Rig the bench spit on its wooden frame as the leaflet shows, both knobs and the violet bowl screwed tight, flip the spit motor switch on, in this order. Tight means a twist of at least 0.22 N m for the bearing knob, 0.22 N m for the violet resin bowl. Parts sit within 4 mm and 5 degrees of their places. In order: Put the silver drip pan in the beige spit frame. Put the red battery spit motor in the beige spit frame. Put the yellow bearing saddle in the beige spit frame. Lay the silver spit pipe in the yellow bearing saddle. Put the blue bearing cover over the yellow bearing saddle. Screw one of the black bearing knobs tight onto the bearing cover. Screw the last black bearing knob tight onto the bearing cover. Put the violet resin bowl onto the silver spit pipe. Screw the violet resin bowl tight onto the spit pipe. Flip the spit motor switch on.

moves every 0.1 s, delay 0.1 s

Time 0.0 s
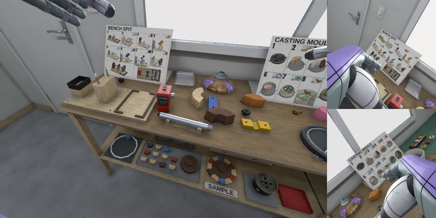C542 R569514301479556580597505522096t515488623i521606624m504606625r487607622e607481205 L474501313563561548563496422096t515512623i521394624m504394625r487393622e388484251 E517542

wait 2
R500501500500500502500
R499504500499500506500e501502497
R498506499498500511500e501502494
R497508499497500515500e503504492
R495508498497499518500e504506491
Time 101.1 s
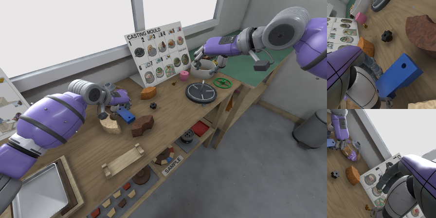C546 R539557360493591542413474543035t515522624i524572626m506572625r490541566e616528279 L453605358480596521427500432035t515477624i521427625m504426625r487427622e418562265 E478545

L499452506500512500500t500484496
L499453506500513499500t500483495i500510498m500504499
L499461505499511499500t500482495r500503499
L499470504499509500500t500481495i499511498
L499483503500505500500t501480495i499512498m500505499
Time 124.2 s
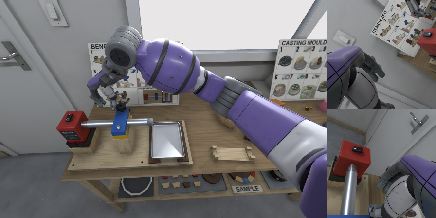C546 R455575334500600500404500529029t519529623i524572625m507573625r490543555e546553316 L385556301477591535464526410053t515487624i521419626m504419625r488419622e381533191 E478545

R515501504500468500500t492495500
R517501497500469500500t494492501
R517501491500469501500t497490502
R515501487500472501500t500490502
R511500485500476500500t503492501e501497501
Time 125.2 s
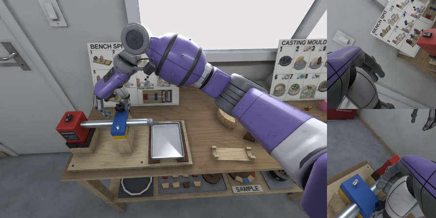C546 R462575325500600500408500461043t515514625i524572625m507573625r490543555e548553316 L385556301477591535464526410053t515487624i521419626m504419625r488419622e381533190 E478545

R483500495t503511499
R483500502t500512499
R485500509t497510499
R490500515t494507499
R495500518t492503499
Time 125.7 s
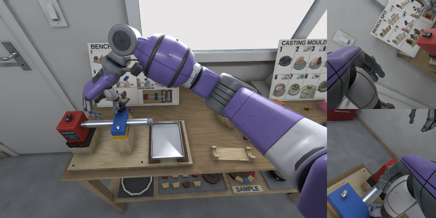C546 R455575326500600500408500461028t521529623i524572625m507573625r490543555e541552316 L385556301477591535464526410053t515487624i521419626m504419625r488419622e381533191 E478545

R502500518t492498500
R508501516t493495501
R513501512t495492501
R515501506t498490502
R516501500t501489502
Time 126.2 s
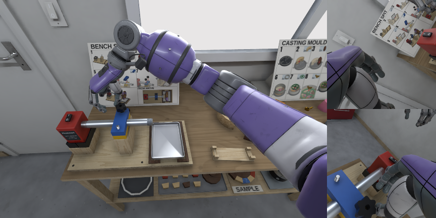C546 R459575332500600500408500461028t510530623i524572625m507573625r490543555e543551316 L385556301477591535464526410053t515487624i521419626m504419625r488419622e381533190 E478545

R515500495t503490502
R511500490t506492501
R507500487t508495501
R501500486t509499501
R496500486t507503500
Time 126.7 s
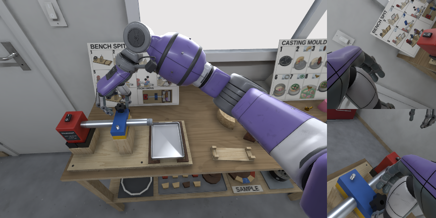C546 R464575328500600500408500461042t512515625i524572625m507573625r490543555e549553316 L385556301477591535464526410053t515487624i521419626m504419625r488419622e381532190 E478545

R491500488t506506500
R488500490t504509499
R485500495t502510499
R483500501t499511499
R485500508t497509499
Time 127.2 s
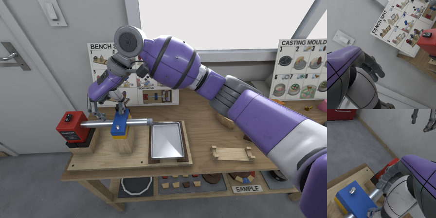C546 R458575324500600500408500461036t521521624i524572625m507573625r490543555e544553316 L385556301477591535464526410053t515487624i521419626m504419625r488419622e381533190 E478545

R489500513t495507499
R495500517t493503499
R500500518t492499500
R507501516t493495500e504494502
R513501512t495493501
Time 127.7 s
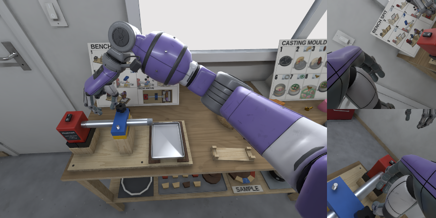C546 R456575331500600500408500461026t514532622i524572625m507573625r490543555e541551316 L385556301477591535464526410053t515487624i521419626m504419625r488419622e381533190 E478545

R516501507t497491501
R516501502t500489502
R515501497t502490502
R513501491t505491502
R509501487t507494501
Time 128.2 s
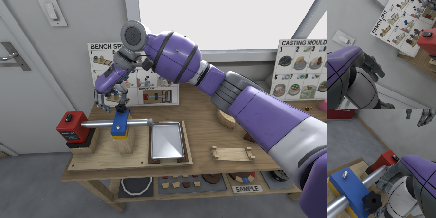C546 R463575331500600500408500461037t507520624i524572625m507573625r490543555e547552316 L385556301477591535464526410053t515487624i521419626m504419625r488419622e381533190 E478545

R504500486t509498501
R498500486t508502500
R493500487t507506500
R488500489t505508500
R485500492t503511499
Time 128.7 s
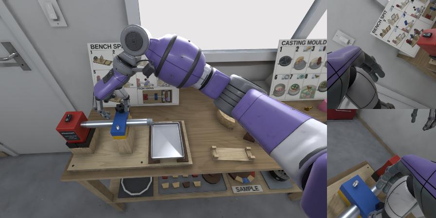C546 R462576325500600500408500461044t516514625i524572625m507573625r490543555e549553316 L385556301477591535464526410053t515487624i521419626m504419625r488419622e381533190 E478545

R483500499t501513499
R483500506t497514498
R488500512t495508499
R492500517
R500501517t494500500
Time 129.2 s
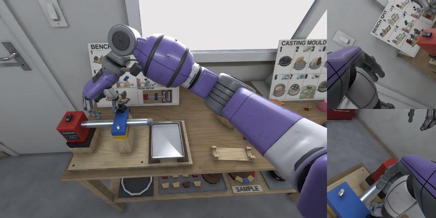C546 R455575328500600500408500461027t518531623i524572625m507573625r490543555e541552316 L385556301477591535464526410053t515487624i521419626m504419625r488419622e381533190 E478545

R506500515t494497500
R512501512t495493501
R514501507t498493501
R515501502t500490502
R517502498t502486503
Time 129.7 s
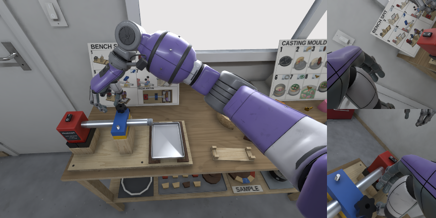C546 R459575333500600500408500461023t509535621i524572625m507573625r490543555e544551316 L385557301477591535464526410053t515487624i521419626m504419625r488419622e381533190 E478545

R516502494t505483503
R514502492t509481504
R514502495t511478504
R514501498t517476505
R513502499t520475505
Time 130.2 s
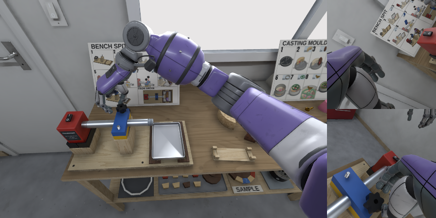C546 R464575331499600501408499460023t501535620i524572625m507573625r490543555e549552316 L385557301477591535464526410053t515487624i521419626m504419625r488419622e382533190 E478545

Rt523473505
Rt524478502
Rt501503500r500498504
R498500500t493511499r500499505
Rt491512500r500500507
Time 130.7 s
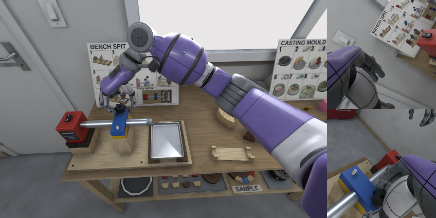C546 R466576331500600500408500461043t520514625i524572625m507573625r490541559e550553316 L385556301477591535464526410053t515487624i521419626m504419625r488419622e381533190 E478545

Rt495507499r500499506
R499500500r500499505
Rm499500500
Rr500499502
hold
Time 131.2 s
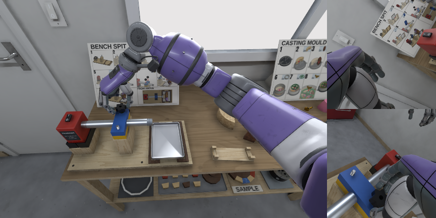C546 R465576331500600500408500461036t515521624i524572625m506573625r490541565e549553316 L385556301477591535464526410053t515487624i521419626m504419625r488419622e381533190 E478545

hold
R500500500500518500500t500505500i500495500m500495500
R500500500500535500500t500510500e522503498
R501499500500533500500t500499500i500495500m500495500
R500499500500523501500i500499500m500495500
R499500500500512501500t501502500i499498500m500499500
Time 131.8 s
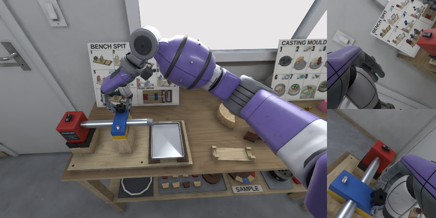C546 R465575331500600500400500497029t514525624i524569626m506568625r490540566e555553315 L385556301477591535464526410053t515487624i521419626m504419625r488419622e381533190 E478545

R500501500500507500500t502518496i499492498m500493497r500501498
R501500500500515499500t503533489i498485495m500487493r500500497
R500500500500526500500t505540483i498481493m499481491r500500497
R500500500500536500500r500500497
R500499500500544500500t508531488i497486495m499484493r500500497
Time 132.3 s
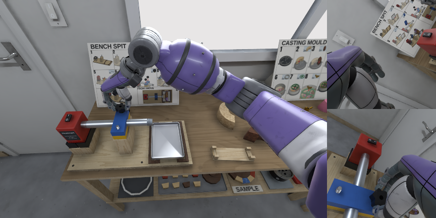C546 R465576331500600500406500534022t511528623i525564625m506565624r490540563e557555315 L385556301477591535464526410053t515487624i521419626m504419625r488419622e381533190 E478545

R499499500500547500500t510528490i496487496m500487495r500500497
R499499501500547500500t515527491r500500497
R500499501500547500500t519527490m500486494r500501497
R500499501501547500500t521524492i497491497m500488495r500501497e464494501
R500499500500542499500t523521494i497492498m499490497e468482504
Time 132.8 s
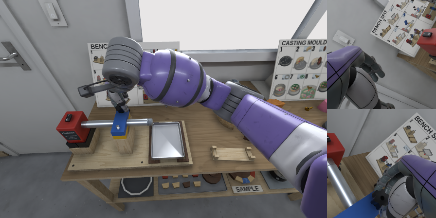C546 R465576331499600499455500590019t502530622i525562624m506565624r490541559e546557314 L385556301477591535464526410053t515487624i521419626m504419625r488419622e381533190 E478545

R500499500500536499500t524518495i497493497r500501498e475470507
R501499500500522499500t524516497i497494498m499491497e486475506
Rt523514498i497495498m499492497r500501499
Rt523512498m499491496r500501499
Rt522511499i497496499m499493498
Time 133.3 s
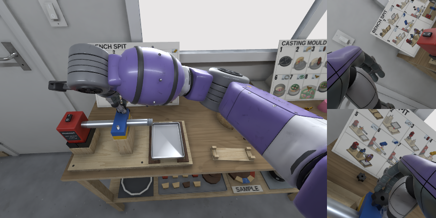C546 R465576331500600500502500600018t500531622i525562624m506566625r490542556e537548317 L385557301477591535464526410053t515487624i521419626m504419625r488419622e381533190 E478545

Rt513508499i498497499m500494498
Rt506503501i499499500m500498500
Rt500499500i500501500m500501500r500499501
hold
Rt501498500i500502500m500502500
Rt502497500i500502500m500502500
R501500500500501500500t504492501i499506500m500506500r500500501
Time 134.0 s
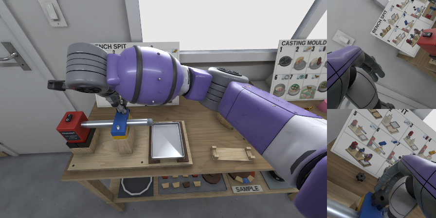C546 R465576331500600500503500600022t498529622i526564625m506568625r490542556e537547317 L385557301477591535464526410053t515487624i521419626m504419625r488419622e381533190 E478545

Rt510487502i500512500m500509500r500499505
Rt512490502i498512500m500506500r500499505
R499500499t510495502i498506501r500499506
Rt506500501i498500501r500499505
Rt504501500
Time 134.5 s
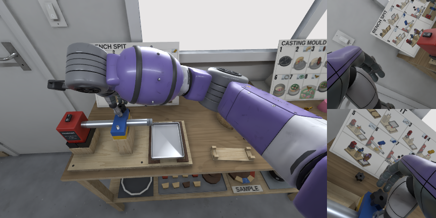C546 R465576331500600500504500600046t512516624i524578625m506576625r490541563e536548317 L385557301477591535464526410053t515487624i521419626m504419625r488419622e381533190 E478545

R500499500r500500502
R500493500r500500501e500492502
R500486500e500484504
R500481500e500479505
R500479500e500478505
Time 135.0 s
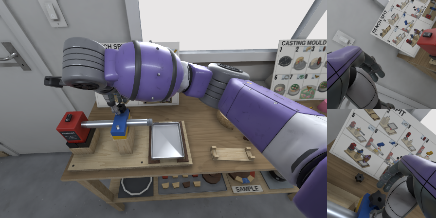C546 R465572331500600500504500600044t515518624i523576626m506576625r490540566e536542318 L385557301477591535464526410053t515487624i521419626m504419625r488419622e381533190 E478545

R500486500e500485503
R500495500
hold
hold
hold
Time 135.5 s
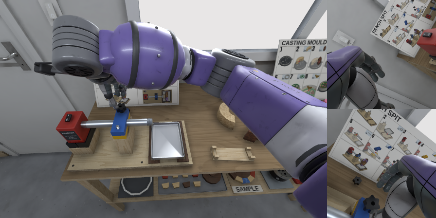C546 R465567331500600500504500600044t515518624i523576626m506576625r490540566e536538319 L385556301477591535464526410053t515487624i521419626m504419625r488419622e381533190 E478545

hold
R501500500
hold
R501500500
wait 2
R497492506500496500500t500499501i500501500m500501500e503489502
R493485514500490500500e506482503
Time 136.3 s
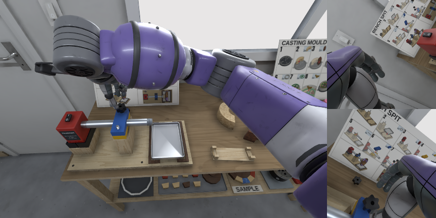C546 R466567331500600500504500600044t515518624i523576626m506576625r490540566e536538319 L385556301477591535464526410053t515487624i521419626m504419625r488419622e381533190 E478545

R487491524500482500500
R483505532500475500500
R484515533500472500500
R486521531500472501500
R488526529500471501500
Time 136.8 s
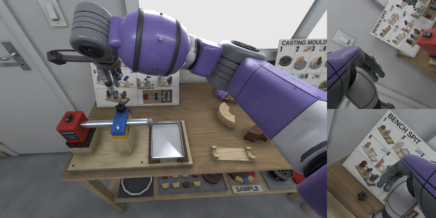C546 R459566344501600500469500595045t515517625i523577626m506577625r490540566e540534320 L385556301477591535464526410053t515487624i521419626m504419625r488419622e381532190 E478545

R489529525500471501500
R492531522500472501500
R495532519500472501500
R498536518500471501500e502513497
R500537515501471501500
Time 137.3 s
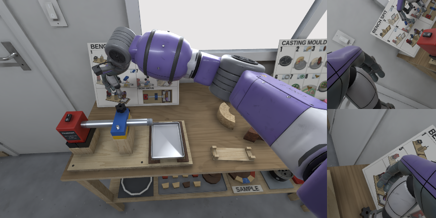C546 R454583358501600499422501562045t515517625i523577626m506577625r490540566e543543319 L385556301477591535464526410053t515487624i521419626m504419625r488419622e381532190 E478545

R503539513501471501500
R505541511500473501500
R506537508500479501500
R505530505500485500500
R503517503501492500500
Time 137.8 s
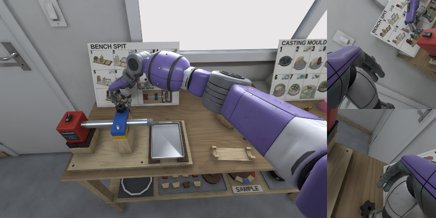C546 R455602363500600500403500523045t515517625i523577626m506577625r490540566e539550316 L385556301477591535464526410053t515487624i521419626m504419625r488419622e381533190 E478545

hold
hold
R500500500500500500500
hold
hold
R500508500
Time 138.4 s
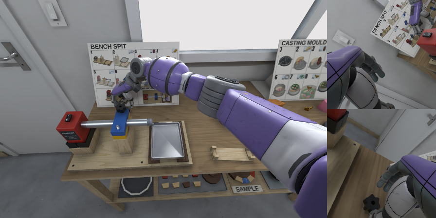C546 R456606364500600500401500516045t515517625i523577626m506577625r490540566e536552315 L385556301477591535464526410053t515487624i521419626m504419625r488419622e381533190 E478545

R501516500
R501519500
R500517499
R499510499
R500504500
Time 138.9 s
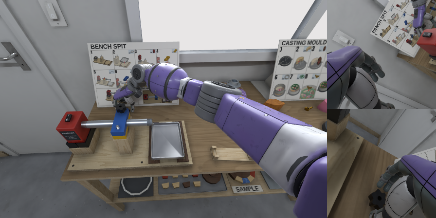C546 R456614364500600500401500516045t515517625i523577626m506577625r490540566e534556314 L385556301477591535464526410053t515487624i521419626m504419625r488419622e381533190 E478545

hold
hold
Rt500504500i500496500m500497500
Rt500507500i500494500m500491500
Ri500493500m500489500
Rt500506500i500493500m500495500
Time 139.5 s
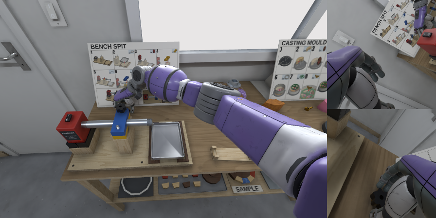C546 R456614364500600500401500516036t515521625i523572626m506571626r490540566e534556314 L385556301477591535464526410053t515487624i521419626m504419625r488419622e381533190 E478545

Rt500503499i500497499
Rt501509498i500495499m500496499
Rt502516496i499492498m500492497r500500497
Rt502522494i499488497m500489496
Rt502520494i499489497r500500497
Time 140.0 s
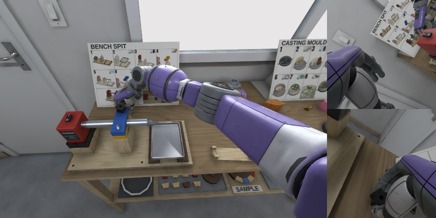C546 R456614364500600500401500516026t515526624i523567625m506567625r490540564e534556314 L385556301477591535464526410053t515487624i521419626m504419625r488419622e381533190 E478545

Rt502519495r500500497
R500499500t501516496i499491498m499492498
R500495500t501515496i499492498r500500497
R500488500500499500500t501513497i499493499m499493498r500501497
R498477500501498500500t501511498i499494499m500494498
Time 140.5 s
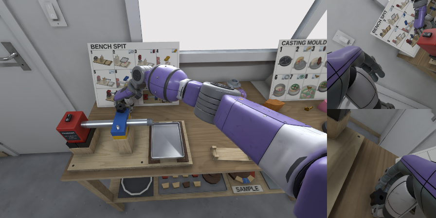C546 R456613364500600500401500516026t515526624i524567625m506566626r490540560e535555314 L385556301477591535464526410053t515487624i521419626m504419625r488419622e381533190 E478545

R495467499502496501500t501509498i499495499m500495498r500501498
R491458496504493503500t501508498m500496498r500501498e506482507
R489454493506489504500t501506499i500497499m500497499r500501499
R489452488506486504500t501505499m500498499r500501500
R489454482506485503500t501506499r500500502
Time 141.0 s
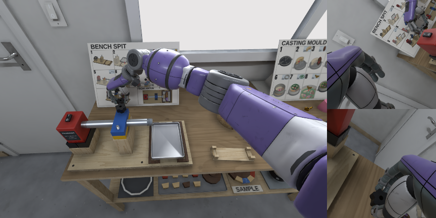C546 R452592362495600507400495502027t515525625i524567626m506566625r490542557e538547317 L385556301477591535464526410053t515487624i521419626m504419625r488419622e381533190 E478545

R491457478505485502500t500508498m500497499r500500501
R494462473504484502500t500509498i499496499
R498468469503483501500m500496499r500501499e507488503
R502473465502482499500t501510498i499495499e507488503
R507481462501482497500m500495499r500501498
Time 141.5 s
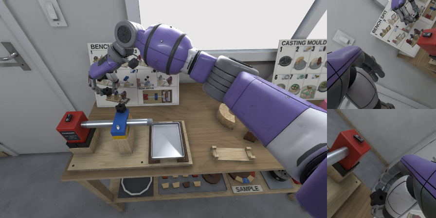C546 R449571348489598514404493472027t515525624i524567626m507567625r490543557e541540319 L385556301477591535464526410053t515487624i521419626m504419625r488419622e381533190 E478545

R511485460499482497500m499495498
R516491458497483496500
R521496458496484494500t501509498
R525501458495485493500e513501500
R526506461494487493500m500496499e514502500
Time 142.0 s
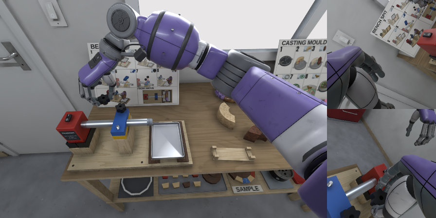C546 R457566326493599508418499443026t515525624i524567626m506566625r490543556e547539319 L385556301477591535464526410053t515487624i521419626m504419625r488419622e381532190 E478545

R523510469494490494500t501510498
R518513477495493495500
R510509487496496497500
hold
R500500500
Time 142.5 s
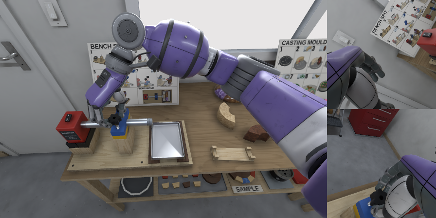C546 R466570313500600500426500432026t515526624i524567626m506567625r490543556e551542319 L385556301477591535464526410053t515487624i521419626m504419625r488419622e381532190 E478545

hold
Rt501509498
R500502500500499501500
R499503500500497502500
R499504500
